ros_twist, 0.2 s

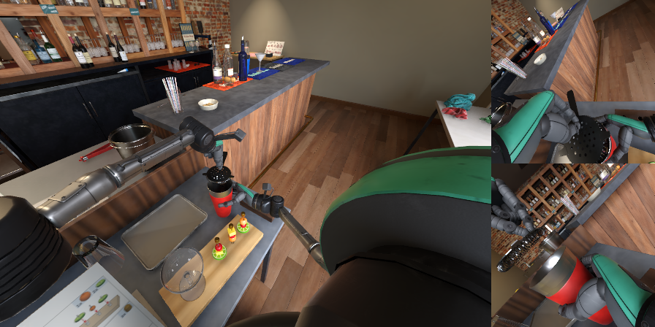R 496 -236 106, 37 92 -13, 93 -38 0, 75, tips 15 6 125, 21 97 125, 4 94 126, -12 93 122, -28 93 108. L 512 -259 246, -3 -5 -100, -81 58 -1, 0, tips 15 -41 124, 17 -53 125, 6 -45 63, -10 -43 56, -22 -42 50. Base. Head -36 39. Camera 70 -52 648, 63 -45 -64, -59 -81 0

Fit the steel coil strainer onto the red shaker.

right_twist: {linear: {x: 0.000, y: 0.000, z: 0.000}, angular: {x: 0.00, y: 0.00, z: 0.00}}
right_gripper: {position: 0.060}
right_thumb: {thumb_x: 0.000, thumb_y: 0.000, thumb_z: 0.000}
right_index: {index_x: 0.000, index_y: 0.000, index_z: 0.000}
right_middle: {middle_x: 0.000, middle_y: 0.000, middle_z: 0.000}
right_ring: {ring_x: 0.000, ring_y: 0.000, ring_z: 0.000}
right_little: {little_x: 0.000, little_y: 0.000, little_z: 0.000}
left_twist: {linear: {x: 0.000, y: -0.017, z: -0.044}, angular: {x: 0.00, y: 0.00, z: 0.00}}
left_gripper: {position: 0.000}
left_thumb: {thumb_x: 0.007, thumb_y: -0.001, thumb_z: 0.000}
left_index: {index_x: 0.000, index_y: -0.006, index_z: 0.002}
left_middle: {middle_x: 0.000, middle_y: 0.000, middle_z: 0.000}
left_ring: {ring_x: 0.000, ring_y: 0.000, ring_z: 0.000}
left_little: {little_x: 0.000, little_y: 0.000, little_z: 0.000}
cmd_vel: {linear: {x: 0.000, y: 0.000}, angular: {z: 0.00}}
head: {pan: 0.00, tilt: 0.00}
